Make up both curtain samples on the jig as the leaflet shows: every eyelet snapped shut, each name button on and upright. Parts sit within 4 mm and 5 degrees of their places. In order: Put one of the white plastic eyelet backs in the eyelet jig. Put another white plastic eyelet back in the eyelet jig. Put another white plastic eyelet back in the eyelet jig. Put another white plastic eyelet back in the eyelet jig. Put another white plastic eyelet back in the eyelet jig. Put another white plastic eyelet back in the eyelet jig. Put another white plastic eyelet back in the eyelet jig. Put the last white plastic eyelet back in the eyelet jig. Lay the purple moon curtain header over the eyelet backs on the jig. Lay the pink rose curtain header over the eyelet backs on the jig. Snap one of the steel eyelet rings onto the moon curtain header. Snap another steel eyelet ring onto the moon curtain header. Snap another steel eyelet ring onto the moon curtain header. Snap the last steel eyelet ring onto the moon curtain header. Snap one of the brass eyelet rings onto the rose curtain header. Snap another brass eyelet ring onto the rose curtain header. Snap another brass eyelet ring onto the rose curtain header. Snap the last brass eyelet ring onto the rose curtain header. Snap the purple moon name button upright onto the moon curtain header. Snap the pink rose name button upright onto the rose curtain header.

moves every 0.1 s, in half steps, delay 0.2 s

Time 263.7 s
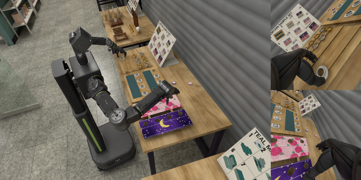C545 R531720444499600500553500585081t513490603i518589604m503589605r489590602l476588586e458689387 L435761640502600499400502500054t512494604i520427606m505427605r492466555l482467550e345692620

L502520499
L502516499
L499512498
L499508498
L499506498
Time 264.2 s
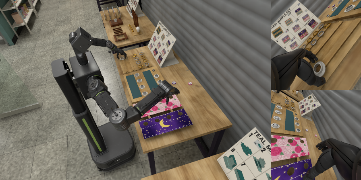C545 R531720444499600500553500585081t513490603i518589604m503589605r489590602l476588586e458689387 L435767641502600499400502499054t512494604i520427606m505427605r492466555l482467550e347693621

hold
hold
hold
L498498501
hold
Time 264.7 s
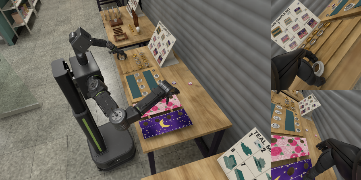C545 R531720444499600500553500585081t513490603i518589604m503589605r489590602l476588586e458689387 L435768641502600500400502499054t512494604i520427606m505427605r492466555l482467550e347693621

hold
Lt500496500i500502499m500503500
Lt500494500i500504499m500505500
Li500505500m500505500
Lt500499500i500501500m500501500
Lt500497500i500502500m500501500l500500499
Lt500499500i500502500m500502500l500501500
Lt500497500m500502500
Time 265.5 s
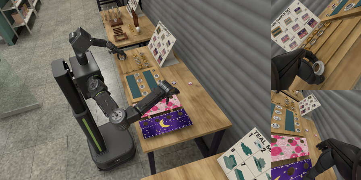C545 R531720444499600500553500585081t513490603i518589604m503589605r489590602l476588586e458689387 L435768641502600500400502499045t513489604i520432605m505432605r492466555l482467550e347693621

Lr500500499l500500499
Lt500497500r500500498
Lm500501500
Li500502500l501500499
hold
Lm500502500
Lr500499499
hold
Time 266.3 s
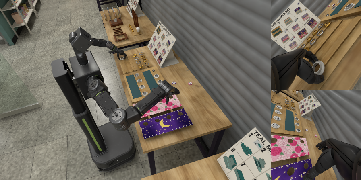C545 R531720444499600500553500585081t513490603i518589604m503589605r489590602l476588586e458689387 L435768641502600500400502499042t512487604i520433605m505433605r492466553l482467548e347693621

hold
L499500498
hold
L501500497
hold
L499500498
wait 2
L497496499
L497494499
L499488498
L499482498
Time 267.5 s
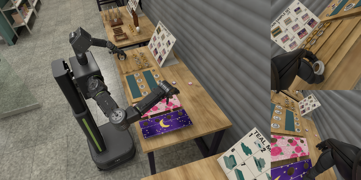C545 R531720444499600500553500585081t513490603i518589604m503589605r489590602l476588586e458689387 L435768641502600499400502499042t512488604i520433605m505433605r492465552l482467548e347693621

L499472498
L504462494
L523464480500502500500
L546472462500504500500t501497500m500501500
L570484443500508500500
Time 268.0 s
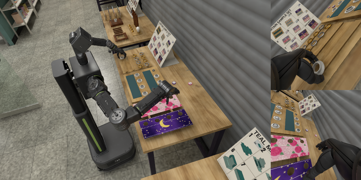C545 R531720444499600500553500585081t513490603i518589604m503589605r489590602l476588586e458689387 L436763640502600500400502499042t512488604i520433605m505433605r492465552l482467548e346692620

L586492431500510500500
L596496424500510500500
L599498420500510500500e587512522
Re500502500 L598498418499508498500
L595498417501508497500e595506516
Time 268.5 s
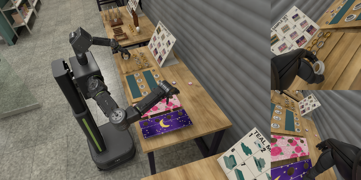C545 R531720444499600500553500585081t513490603i518589604m503589605r489590602l476588586e458689387 L449761630502600499400502504042t513487605i520433605m505433605r492465552l482467548e355694623

L594498416501508497500
L598496418502510499500
L598496418500510500500
L599496420500510500500
L599498420499510498500
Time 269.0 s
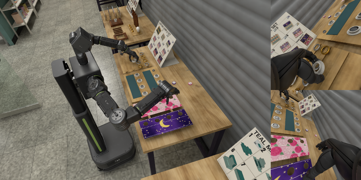C545 R531720444499600500553500585081t513490603i518589604m503589605r489590602l476588586e458689387 L471761612502600499401502511042t513487605i520433605m505433605r492465552l482467548e379697626

L597500421499510498500e613508480
Re503502501 L597498421499508498500
L594496420501508497500
L593494418501508497500
L590498420501510497500
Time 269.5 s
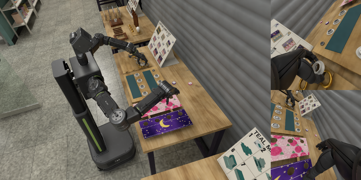C545 R531720444499600500553500585081t513490603i518589604m503589605r489590602l476588586e458690387 L490761597501600499402502517042t513487605i520433605m505433605r492465552l482467548e397698623

L583498428
L573500440499508498500
L550510457
L529520477
L511524490
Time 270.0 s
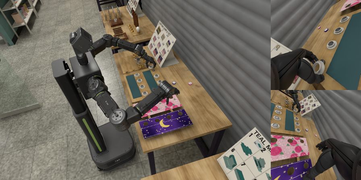C545 R531720444499600500553500585081t513490603i518589604m503589605r489590602l476588586e458689387 L508760582502600499403502523042t513487605i520433605m505433605r492465552l482467548e416700615

L502518499
L498510501
hold
hold
hold
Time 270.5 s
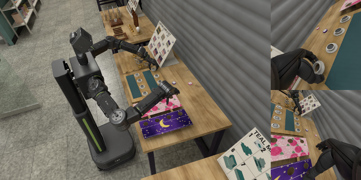C545 R531720444499600500553500585081t513490603i518589604m503589605r489590602l476588586e458689387 L512764579502600499403503524042t513487605i520433605m505433605r492465552l482467548e421702612

hold
hold
hold
L496498502
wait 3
L498502501
L498504501
L498506501
L496506500
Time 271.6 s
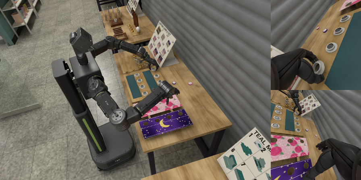C545 R531720444499600500553500585081t513490603i518589604m503589605r489590602l476588586e458689387 L512764579502600499403503524042t513487605i520433605m505433605r492465552l482467548e420702612

hold
hold
hold
L498498501
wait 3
Lt499498500
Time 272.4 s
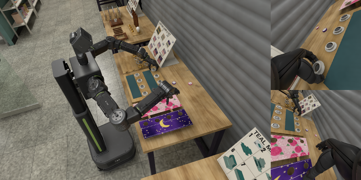C545 R531720444499600500553500585081t513490603i518589604m503589605r489590602l476588586e458689387 L512765579502600499403503524042t513487605i520433605m505433605r492465552l482467548e420703612

Lt500499500i500501500m500501500
Lt500501500i500499500m500499500
Li500498500m500498500
Lt500502500i500497500m500497500
Lt500503500i500497500m500497500
Lt500506500i500496500m500496500
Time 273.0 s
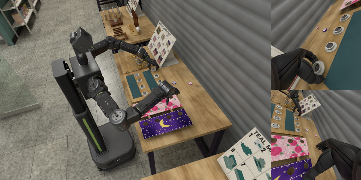C545 R531720444499600500553500585081t513490603i518589604m503589605r489590602l476588586e458689387 L512765579502600499403503524044t513488605i520432605m505432605r492465552l482467548e421703612

Lt500506500r500500501l500500501
Lt500507500r500500502
Lt501508500l500500502
hold
Lt501509499r500501501
Lt501509499
Lt501510499
